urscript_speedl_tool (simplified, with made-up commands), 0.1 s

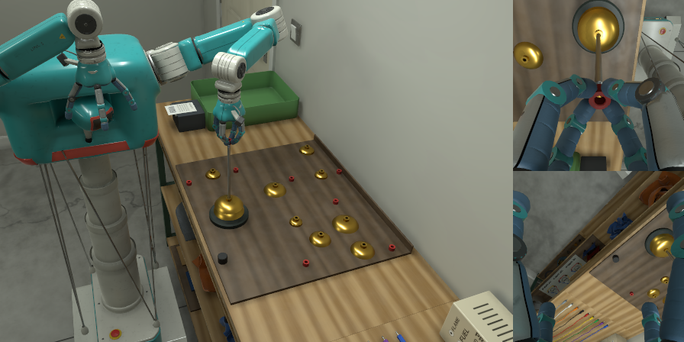R -341 543 953, 0 100 0, 94 0 34, 126, tips 0 -73 123, 72 0 123, 0 72 123, -72 0 123. L -52 704 1093, 0 100 0, -41 0 -91, 12, tips 0 13 123, 11 0 123, 0 -13 122, -14 0 123. Base. Camera 998, 2 60 80, 100 -3 0

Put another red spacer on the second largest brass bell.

right: speedl(in_tool([0.000, 0.000, 0.000, 0.00, 0.00, 0.00]), a=5)
right: rq_move(0)
right: set_thumb([0.000, 0.000, 0.000])
right: set_index([0.000, 0.000, 0.000])
right: set_middle([0.000, 0.000, 0.000])
right: set_ring([0.000, 0.000, 0.000])
left: speedl(in_tool([0.007, -0.001, 0.021, 0.00, 0.00, 0.00]), a=5)
left: rq_move(255)
left: set_thumb([0.000, 0.000, 0.000])
left: set_index([0.000, 0.000, 0.000])
left: set_middle([0.000, 0.000, 0.000])
left: set_ring([0.000, 0.000, 0.000])
set_base([0.000, 0.000, 0.00])
